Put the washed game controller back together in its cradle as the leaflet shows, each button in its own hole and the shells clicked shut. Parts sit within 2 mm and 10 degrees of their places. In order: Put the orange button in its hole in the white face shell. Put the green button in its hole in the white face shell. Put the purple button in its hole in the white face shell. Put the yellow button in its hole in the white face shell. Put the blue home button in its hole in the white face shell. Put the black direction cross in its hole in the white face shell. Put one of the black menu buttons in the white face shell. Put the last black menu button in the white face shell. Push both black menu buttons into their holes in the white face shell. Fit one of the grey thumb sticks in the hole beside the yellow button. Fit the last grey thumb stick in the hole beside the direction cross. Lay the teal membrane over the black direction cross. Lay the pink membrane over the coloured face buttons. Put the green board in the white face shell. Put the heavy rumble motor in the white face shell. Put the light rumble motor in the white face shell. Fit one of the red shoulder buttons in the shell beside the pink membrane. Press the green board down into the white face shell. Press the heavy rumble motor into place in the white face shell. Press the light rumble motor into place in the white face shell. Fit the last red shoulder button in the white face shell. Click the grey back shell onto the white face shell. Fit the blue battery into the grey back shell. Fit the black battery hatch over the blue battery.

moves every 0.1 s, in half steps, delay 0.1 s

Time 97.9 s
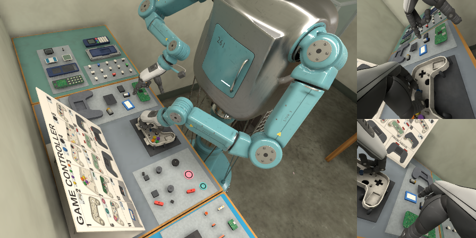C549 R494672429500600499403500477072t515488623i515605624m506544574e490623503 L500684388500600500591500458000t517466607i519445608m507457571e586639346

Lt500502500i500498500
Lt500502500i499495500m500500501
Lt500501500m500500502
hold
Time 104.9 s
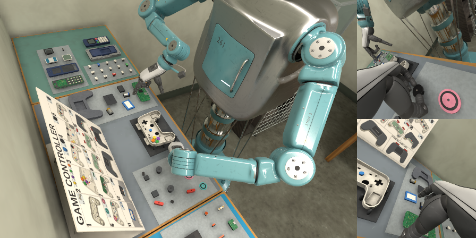C549 R494672429500600499403500477072t515488623i515605624m506544574e490623503 L525689357500600500514500401012t517472607i517434608m506457574e593625326

Lm500500497
Lt500498499i500503499
Li500502500m501500497
Lm500500497
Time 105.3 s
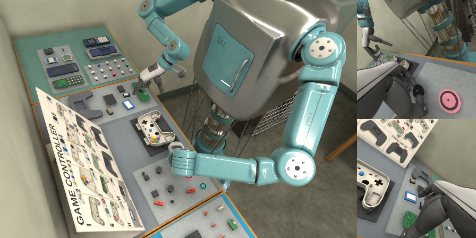C549 R494672429500600499403500477072t515488623i515605624m506544574e490623503 L525689357500600500514500401013t517473606i518435607m506457571e593625326

hold
L500498500
L500492500
L500482500
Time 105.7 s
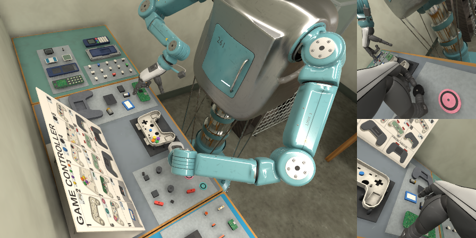C549 R494672429500600499403500477072t515488623i515605624m506544574e490623503 L525688357500600500514500401012t517473606i518435608m506457569e593625325

L503468499
L501464498
L498472499
L499482502
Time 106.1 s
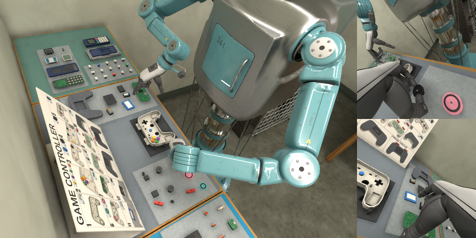C549 R494672429500600499403500477072t515488623i515605624m506544574e490623503 L525683357500600500514500401012t517473606i518435608m506457569e594623324

hold
L500498500
hold
hold
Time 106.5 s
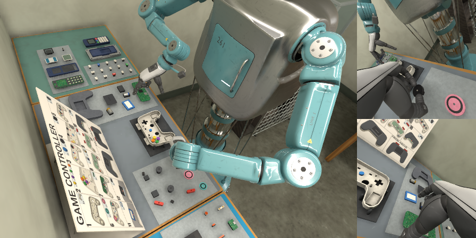C549 R494672429500600499403500477072t515488623i515605624m506544574e490623503 L525680357500600500514500401012t517473606i518435608m506457569e594622323

L500500500
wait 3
L493490507
L485482521500502500500
L465482546500508500500
L449488568500514500500
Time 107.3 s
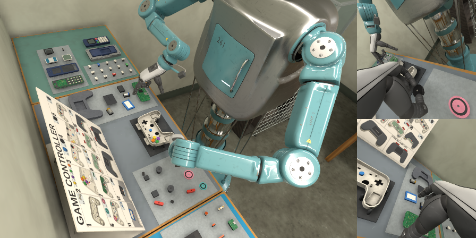C549 R494672429500600499403500477072t515488623i515605624m506544574e490623503 L523678359500600500514500401012t517473606i518435608m506457569e592622323

L440494578498516499500
L439498585500518500500
L438498586500520500500
L439498585500520500500
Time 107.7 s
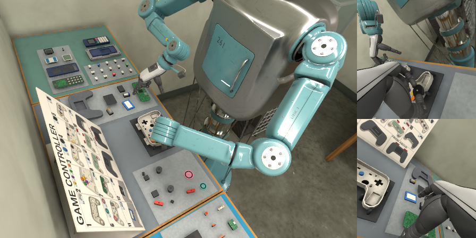C549 R494672429500600499403500477072t515488623i515605624m506544574e490623503 L511677375501600500502500400012t517473606i518435608m506457569e576624333

L442500580499518502500
L445504574499516502500
L454510561499512502500
L465516546502506501500
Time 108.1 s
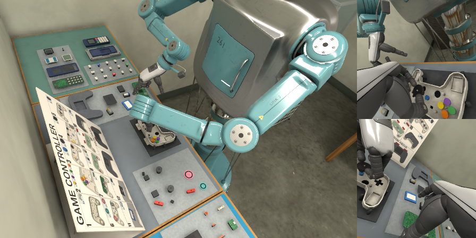C549 R494672429500600499403500477072t515488623i515605624m506544574e490623503 L499677393501600500488500401012t517473606i518435608m506457569e558622348

L478520524502502501500
L491520506
L498512499
hold
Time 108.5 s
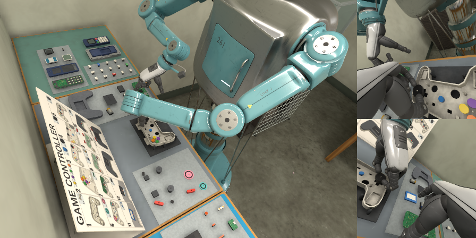C549 R494672429500600499403500477072t515488623i515605624m506544574e490623503 L493681399501600500485500401012t517473606i518435608m506457569e552621356

hold
hold
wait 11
L499504502500498500500
L499508502500494500500
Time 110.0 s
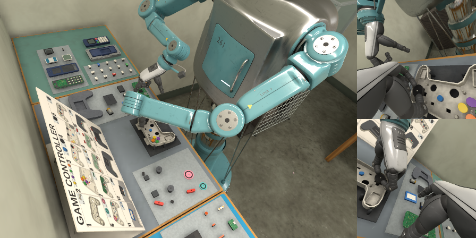C549 R494672429500600499403500477072t515488623i515605624m506544574e490623503 L493681399500600500485500401012t517473606i518435608m506457569e553621356

L499508502
L498508499
hold
hold
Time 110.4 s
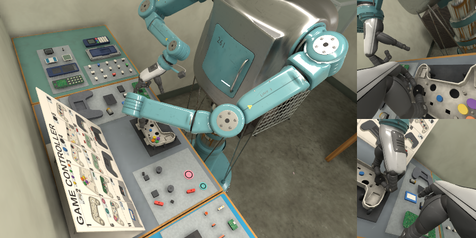C549 R494672429500600499403500477072t515488623i515605624m506544574e490623503 L493683399500600500488500401012t517473606i518435608m506457569e553622357

hold
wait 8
L499500502
hold
L501500503
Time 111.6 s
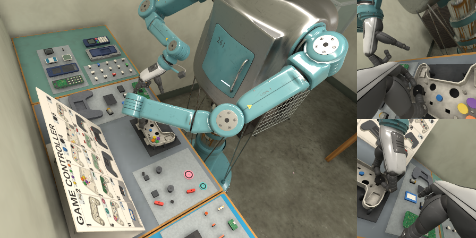C549 R494672429500600499403500477072t515488623i515605624m506544574e490623503 L493683399500600500488500401012t517473606i518435608m506457569e553622357

hold
hold
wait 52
Lt501499500
Li500501500
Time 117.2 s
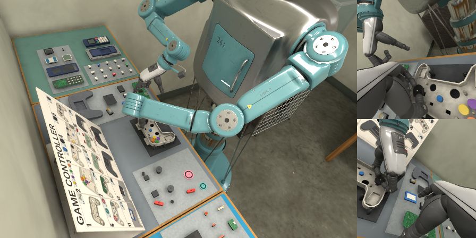C549 R494672429500600499403500477072t515488623i515605624m506544574e490623503 L493683399500600500488500401012t517473606i518435608m506457569e553622357

Lt499500500i500499500
Lt499501500
Lt499502500i500498500
Lt500502500i500498500
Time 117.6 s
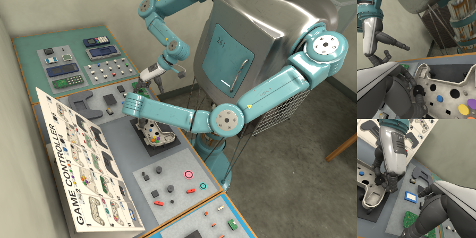C549 R494672429500600499403500477072t515488623i515605624m506544574e490623503 L493683399500600500488500401013t517473607i518434608m506457569e553622357

Lm500500503
Lm500500504
Lm500500504
L501492494m500500503
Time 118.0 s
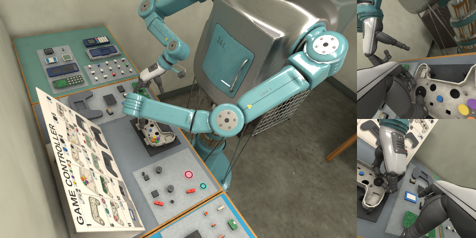C549 R494672429500600499403500477072t515488623i515605624m506544574e490623503 L493683399500600500488500401015t517475607i518432608m506457572e553622357

L504480486
L512476465495490501500e521496454
L523482439490478501500
L532490417487466499500
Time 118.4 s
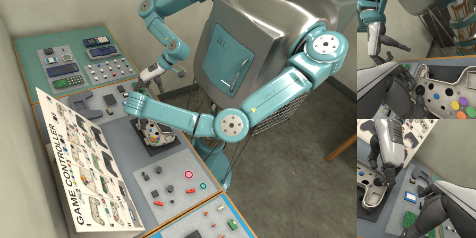C549 R494672429500600499403500477072t515488623i515605624m506544574e490623503 L495679394500600497493497400015t517475607i518432608m506457574e555621352

L534494406482456498500
L533496403483452497500
L533498403486450496500
L534498401490450497500
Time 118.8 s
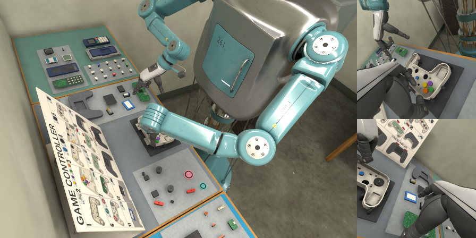C549 R494672429500600499403500477072t515488623i515605624m506544574e490623503 L502678373504599486525486404015t517475607i518432608m506457574e569622336

L534500401497450498500
L533500400502450501500
L532500398505450503500
L532500398507452507500
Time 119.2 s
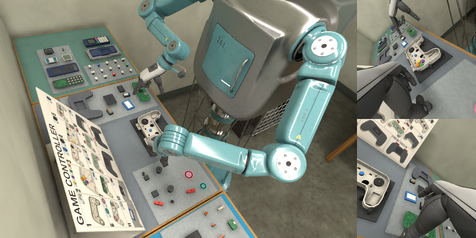C549 R494672429500600499403500477072t515488623i515605624m506544574e490623503 L510678351510599487559484421015t517475607i518432608m506457574e584621326

L535502400510452511500
L538506404511454513500e583484476
L538508406509456515500
L531514418507468511500
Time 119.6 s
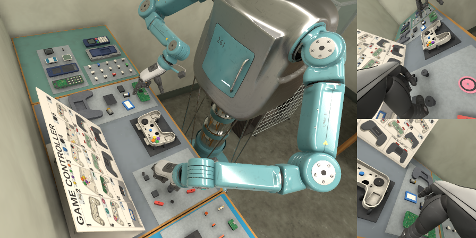C549 R494672429500600499403500477072t515488623i515605624m506544574e490623503 L517679330504600497584495446015t517475607i518432608m506457574e602619319

L523522439503482507500
L514526462
L506524483500498500500
L501518498
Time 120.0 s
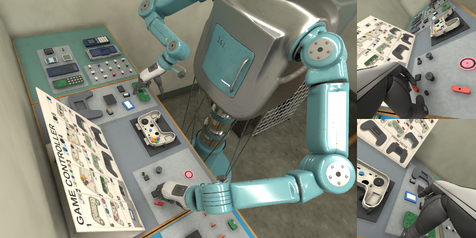C549 R494672429500600499403500477072t515488623i515605624m506544574e490623503 L522683319500600500590500456015t517475607i518432608m506457574e610618318

hold
hold
hold
hold
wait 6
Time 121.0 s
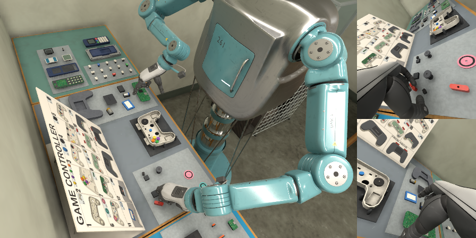C549 R494672429500600499403500477072t515488623i515605624m506544574e490623503 L522685319500600500590500456015t517475607i518432608m506457574e610619319

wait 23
Lt500495500i500505500
hold
hold
Li500502500
Lt500498500
Lt500501499i500503499m500500499
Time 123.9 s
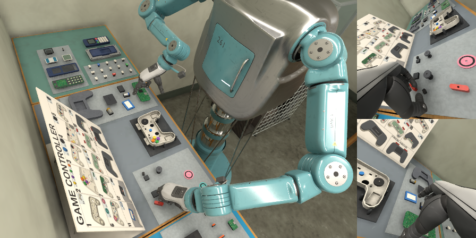C549 R494672429500600499403500477072t515488623i515605624m506544574e490623503 L522685319500600500590500456008t517469607i518436608m506457574e610619319

Lt501500500i500501500m500499500
Lt500500499i500502499
L502506504t500498499i500502499m500500498
L505516510t500499500i500499500m500500501
L507522511i500499501
L506520506
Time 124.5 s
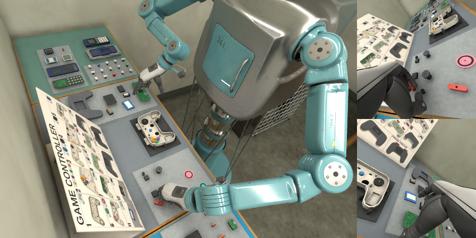C549 R494672429500600499403500477072t515488623i515605624m506544574e490623503 L522686320500600500590500456006t517468606i518438607m506457572e610619319

L502516501
L500510500
L500506500
hold
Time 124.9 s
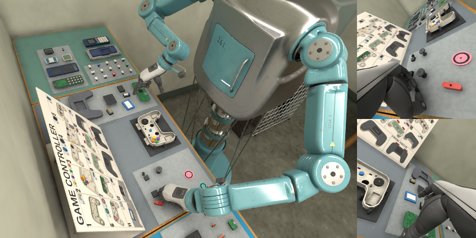C549 R494672429500600499403500477072t515488623i515605624m506544574e490623503 L523690321500600500590500456006t518468606i518437608m506457574e610621320

hold
hold
Lt500497500i500504499
Lt500495500i500506499
hold
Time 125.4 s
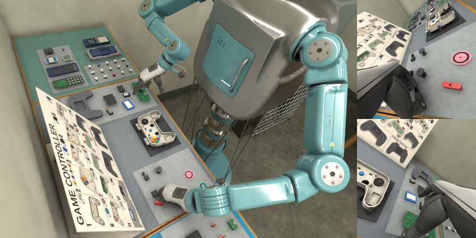C549 R494672429500600499403500477072t515488623i515605624m506544574e490623503 L523690321500600500590500456004t518467606i518439608m506457574e610621321

Li501505500
Lt500502499i500501499
Lm500500498
Li500500499m500500497
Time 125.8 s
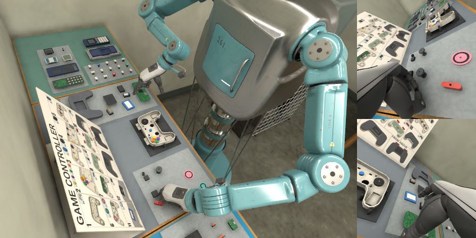C549 R494672429500600499403500477072t515488623i515605624m506544574e490623503 L523690321500600500590500456002t517466606i518442608m506457574e610621320

Lt500499500i500501500
Lm500500498
hold
hold
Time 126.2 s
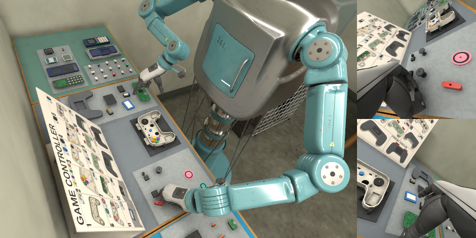C549 R494672429500600499403500477072t515488623i515605624m506544574e490623503 L523690321500600500590500456002t517466606i518442608m506457571e610621320

L499492502i500501500
L500482500
L500470500i500502499
L500464500t500499499
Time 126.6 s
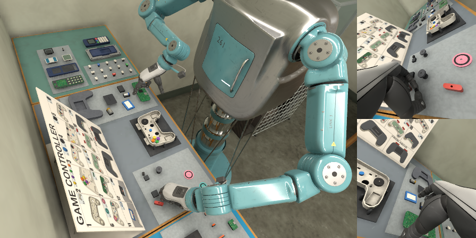C549 R494672429500600499403500477072t515488623i515605624m506544574e490623503 L523687321500600500590500456002t517466606i518442608m506457571e610620320

L500468500
L500480500
L500490500t500499500
hold
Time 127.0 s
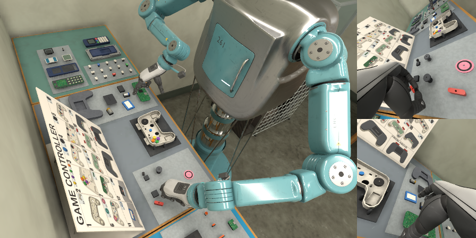C549 R494672429500600499403500477072t515488623i515605624m506544574e490623503 L523682321500600500590500456001t517466606i518443607m506457571e612617318

hold
hold
hold
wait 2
L495490511500502500500
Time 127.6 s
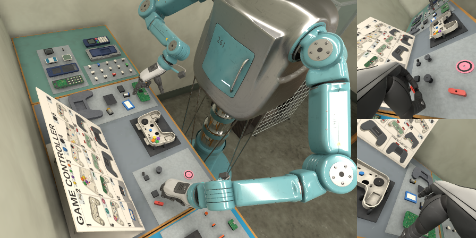C549 R494672429500600499403500477072t515488623i515605624m506544574e490623503 L523681321500600500590500456001t517466606i518443607m506457571e612617318

L488482528500504500500
L478484552500510500500
L469490577500520500500
L462496594500526500500
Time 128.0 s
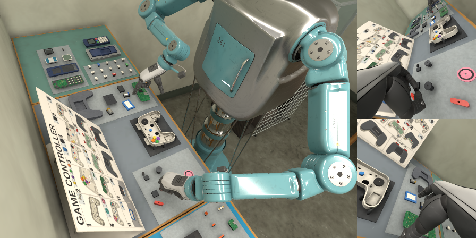C549 R494672429500600499403500477072t515488623i515605624m506544574e490623503 L520679327500600500588500453001t517466606i518443607m506457571e610618318

L460500600500528500500
L461500603502530501500
L463502604503530499500
L463502604501530498500
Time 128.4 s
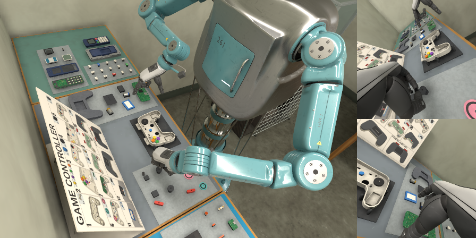C549 R494672429500600499403500477072t515488623i515605624m506544574e490623503 L512678348500600500577500436001t517466606i518443607m506457571e599623323

L463498604500530500500e432512531
L463500599502528501500e433508534
L465502591502526501500
L469506577502518501500
